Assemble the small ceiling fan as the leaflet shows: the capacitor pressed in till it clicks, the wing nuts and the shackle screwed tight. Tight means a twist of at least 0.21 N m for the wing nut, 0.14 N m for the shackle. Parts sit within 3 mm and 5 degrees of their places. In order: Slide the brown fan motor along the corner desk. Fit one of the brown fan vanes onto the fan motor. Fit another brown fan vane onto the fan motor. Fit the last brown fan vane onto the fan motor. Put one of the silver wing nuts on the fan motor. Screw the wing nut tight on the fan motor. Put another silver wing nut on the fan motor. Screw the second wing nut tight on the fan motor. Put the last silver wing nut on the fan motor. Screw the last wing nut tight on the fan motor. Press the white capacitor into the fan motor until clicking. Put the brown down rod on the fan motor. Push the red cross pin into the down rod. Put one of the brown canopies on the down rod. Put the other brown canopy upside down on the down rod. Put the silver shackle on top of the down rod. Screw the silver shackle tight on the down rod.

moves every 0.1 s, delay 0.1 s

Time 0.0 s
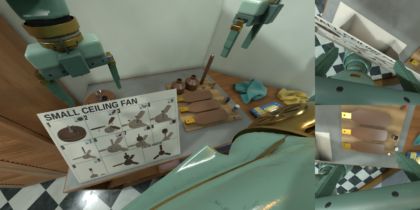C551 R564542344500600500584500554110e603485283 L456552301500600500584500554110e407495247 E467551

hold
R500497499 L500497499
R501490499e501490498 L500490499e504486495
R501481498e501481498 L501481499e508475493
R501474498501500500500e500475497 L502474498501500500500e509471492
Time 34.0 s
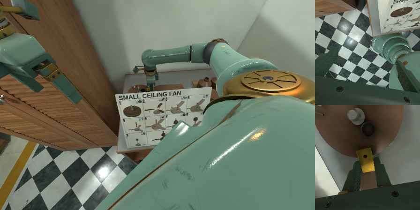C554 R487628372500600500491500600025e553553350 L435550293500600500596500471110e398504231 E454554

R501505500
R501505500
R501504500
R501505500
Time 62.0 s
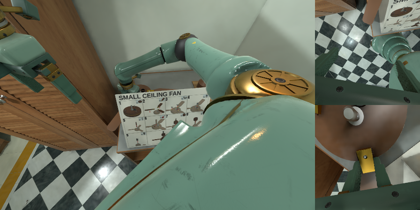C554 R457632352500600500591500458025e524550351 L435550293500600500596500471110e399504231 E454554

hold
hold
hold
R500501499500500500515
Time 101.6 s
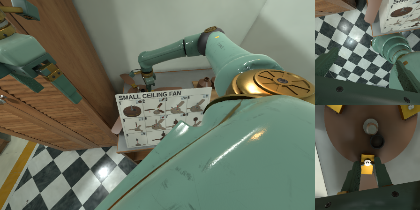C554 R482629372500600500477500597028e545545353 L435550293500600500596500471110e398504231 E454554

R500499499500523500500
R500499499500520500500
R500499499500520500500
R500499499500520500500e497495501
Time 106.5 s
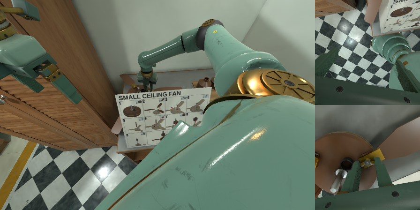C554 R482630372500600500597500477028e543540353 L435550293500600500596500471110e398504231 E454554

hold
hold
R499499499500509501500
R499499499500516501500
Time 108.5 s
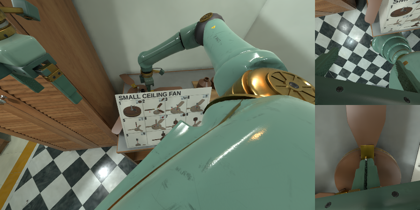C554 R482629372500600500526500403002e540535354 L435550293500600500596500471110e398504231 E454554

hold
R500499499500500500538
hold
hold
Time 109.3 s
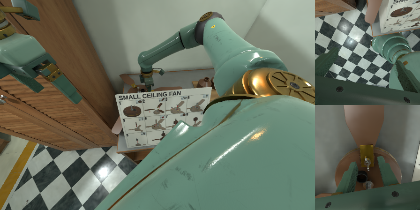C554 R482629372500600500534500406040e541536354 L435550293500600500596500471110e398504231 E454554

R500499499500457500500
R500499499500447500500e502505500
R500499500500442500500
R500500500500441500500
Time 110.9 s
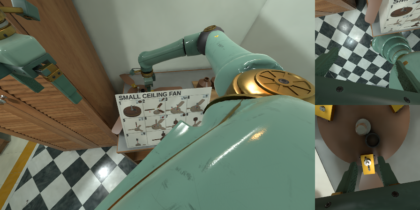C554 R482629372500600500475500597040e545544353 L435550293500600500596500471110e398504231 E454554

hold
R500499499
hold
R500499499500501500500
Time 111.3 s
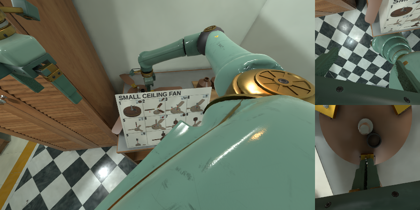C554 R482629372500600500475500597002e545544353 L435550293500600500596500471110e398504231 E454554

R500499499500508500500
R500499500500515500500
R500499500500512500500
hold
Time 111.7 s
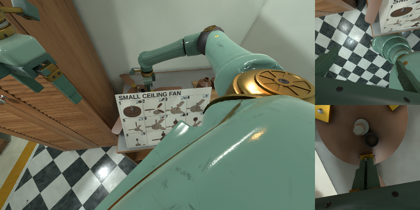C554 R482629372500600500489500599002e545544353 L435550293500600500596500471110e398504231 E454554

hold
R500500499500508500500
R500500499500515500500
R500500499500518500500
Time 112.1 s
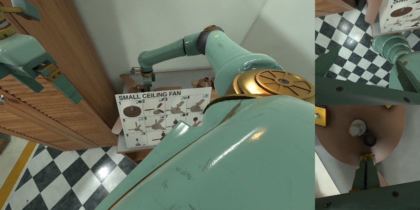C554 R482629372500600500500500600002e545544353 L435550293500600500596500471110e398504231 E454554

R500500499500519500500
R500500499500519500500
R500500499500518500500
R500499499500512500500
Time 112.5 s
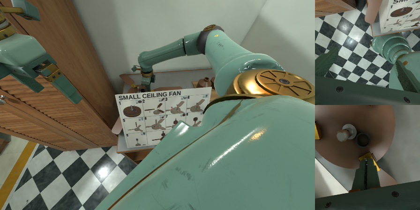C554 R482629372500600500526500597002e545544353 L435550293500600500596500471110e398504231 E454554

hold
R500499499
hold
hold
R500499499500505500500
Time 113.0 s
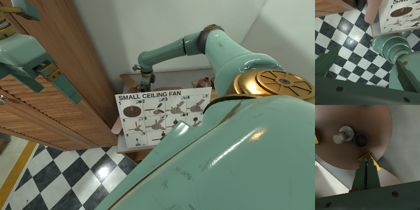C554 R482629372500600500530500595002e545543353 L435550293500600500596500471110e398504231 E454554

R500500500500509500500e499496500
R500500500500511500500
R500500500500511500500
R500500500500508500500
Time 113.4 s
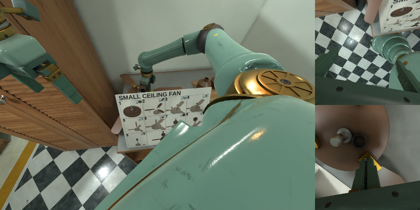C554 R482630372500600500542500591003e544543353 L435550294500600500596500471110e398504231 E454554

hold
hold
R500500500500501500538
hold
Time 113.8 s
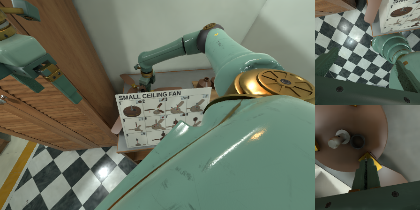C554 R482630372500600500544500590007e544543353 L435550294500600500596500471110e398504231 E454554

hold
R500499500500501500500
hold
hold
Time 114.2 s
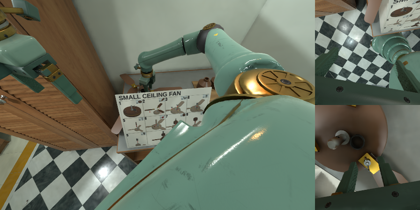C554 R482630372500600500545500589041e544543353 L435550293500600500596500471110e398504231 E454554

hold
R500487499
R501474499500500500484
R502469499
R501473499
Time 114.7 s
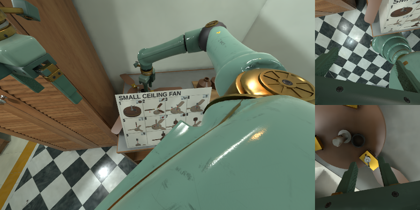C554 R482623372500600500545500589024e547539353 L435550293500600500596500471110e398504231 E454554

R501483499
hold
hold
R500500500
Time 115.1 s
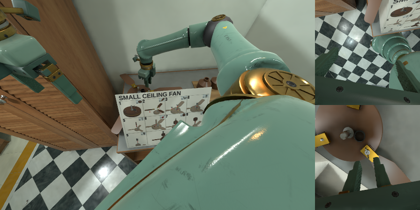C554 R482617372500600500545500589025e548537353 L435550293500600500596500471110e398504231 E454554

hold
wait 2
B498497500
B494493500
B489487500
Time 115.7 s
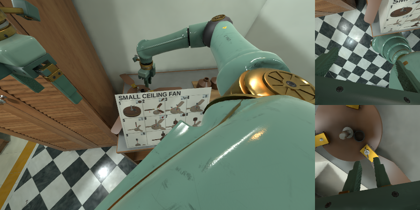C554 R482617372500600500545500589025e549537353 L435550294500600500596500471110e399504231 E454554

B484482500
B481478501
B477474501
B474470501
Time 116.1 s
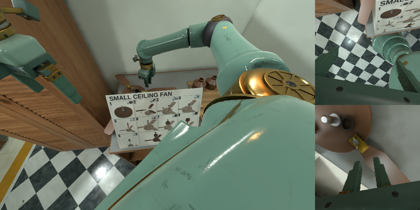C554 R482617372500600500545500589025e548537353 L435550294500600500596500471110e399504231 E454554

B472467501
B471465501
B470465501
B470465501
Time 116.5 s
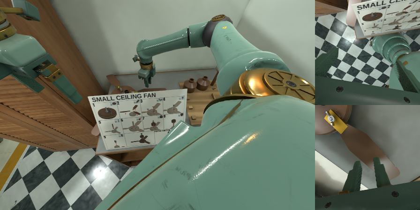C554 R482617372500600500545500589025e548537353 L435550293500600500596500471110e398504231 E454554

B471466501
B472467501
B474469501
B476473501
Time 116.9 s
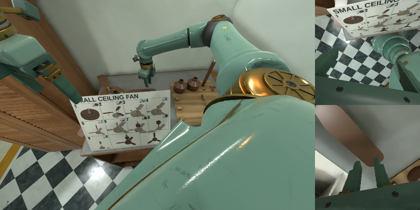C554 R482617372500600500545500589025e548537353 L435550293500600500596500471110e398504231 E454554

B480477500
B484481500
B488486501
B493492501
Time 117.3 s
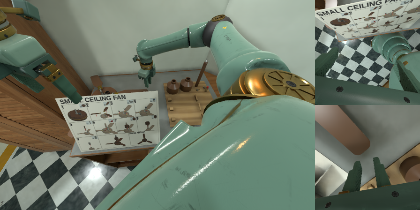C554 R482617372500600500545501589025e547537353 L435550293500600500596500471110e398504231 E454554

hold
hold
hold
hold
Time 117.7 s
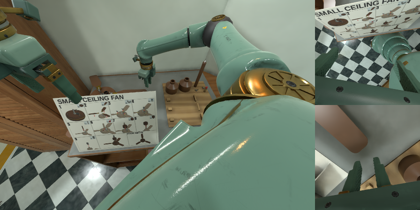C554 R482617372500600500545500589025e548537353 L435550294500600500596500471110e399504231 E454554

hold
hold
hold
R511500499500501500500
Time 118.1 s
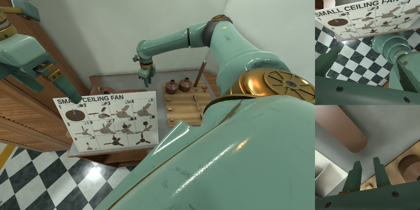C554 R482617372500600500545500589025e548537353 L435550293500600500596500471110e398504231 E454554

R525500498501502501500
R541499498501504502500
R551499498501505502500
R555499497501505502500
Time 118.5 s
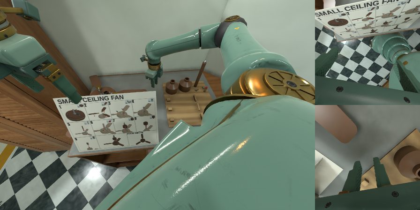C554 R498617371498600501549500587025e564537350 L435550293500600500596500471110e398504231 E454554

R555499495501505501500
R556499496501506501500
R558500497501506501500
R559500498501505501500
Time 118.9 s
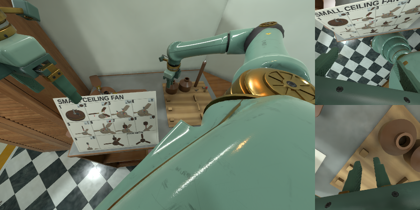C554 R522617370495600503556500583025e586539338 L435550293500600500596500471110e398504231 E454554

R559499497501505501500
R557499496501506502500e536504460
R555500496501506502500e534506460
R554500494501505501500e528506459
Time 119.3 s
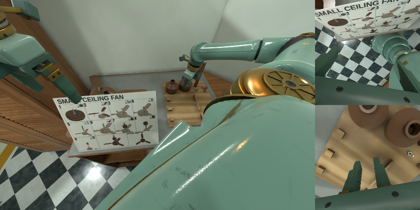C554 R546616369492600506563500578025e603540321 L435550293500600500596500471110e398504231 E454554

R555499494501505501500e524505459
R556499497501505501500
R554499503501505501500
R546500516501505501500e506503486
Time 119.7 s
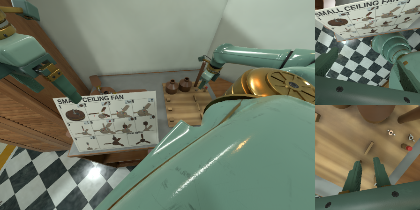C554 R569616368491599508568501573025e611541305 L435550294500600500596500471110e398504231 E454554

R537501528501505501500e498506504
R528502540501504500500e492504520
R522504547501503500500e484503530
R515509543502502500500
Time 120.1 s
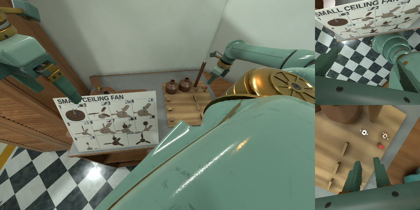C554 R583617383489599509572501569025e608543311 L435550293500600500596500471110e398504231 E454554

R509517534502502500500
R504525523
R500530515
R499530508
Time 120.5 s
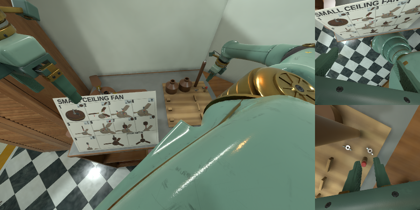C554 R585627394489599510573501568025e601543323 L435550293500600500596500471110e398504231 E454554

R499525503e487494518
R499514501
hold
hold
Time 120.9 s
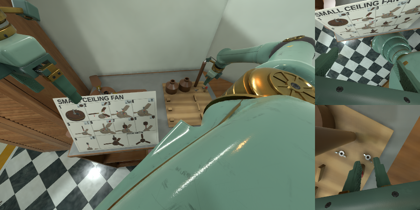C554 R585634395489599511574500568025e597542328 L435550293500600500596500471110e398504231 E454554

hold
R499508500
R499515500
R499516500
R499513501
